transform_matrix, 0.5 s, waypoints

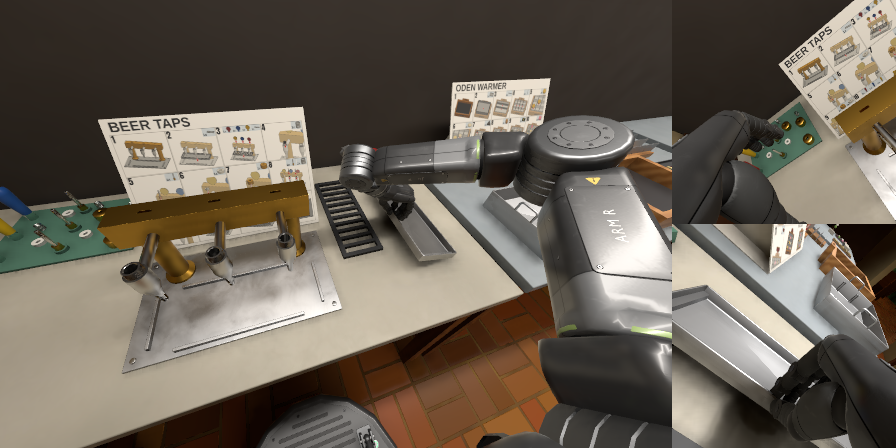R 539 -326 54, 1 -17 -99, 9 -98 17, 0, tips 16 43 123, 21 54 127, 4 55 125, -12 55 121, -27 50 110. L 391 320 378, 0 0 -100, -100 0 0, 96, tips 15 12 123, 21 -106 124, 4 -106 125, -13 -107 122, -28 -104 102. Base. Head -17 38. Camera 161 -25 478, 64 -23 -73, -29 -95 5
right matrix: 0.996 0.090 0.014 0.539 0.091 -0.982 -0.165 -0.326 -0.001 0.166 -0.986 0.054; gripper: 0.000; thumb: 0.016 0.043 0.123; index: 0.021 0.054 0.127; middle: 0.004 0.055 0.125; ring: -0.012 0.055 0.121; little: -0.027 0.050 0.110
left matrix: 0.000 -1.000 -0.003 0.391 -1.000 0.000 -0.002 0.320 0.002 0.003 -1.000 0.378; gripper: 0.096; thumb: 0.015 0.012 0.123; index: 0.021 -0.106 0.124; middle: 0.004 -0.106 0.125; ring: -0.013 -0.107 0.122; little: -0.028 -0.104 0.102
base: 0.000 0.000 0.000
head: -0.302 0.659

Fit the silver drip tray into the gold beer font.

right matrix: 0.997 0.081 0.012 0.540 0.082 -0.981 -0.177 -0.325 -0.003 0.177 -0.984 0.059; thumb: 0.021 0.077 0.104; index: 0.019 0.027 0.113; middle: 0.005 0.046 0.120; ring: -0.011 0.049 0.119
left matrix: 0.000 -1.000 -0.002 0.391 -1.000 0.000 -0.002 0.321 0.002 0.002 -1.000 0.379
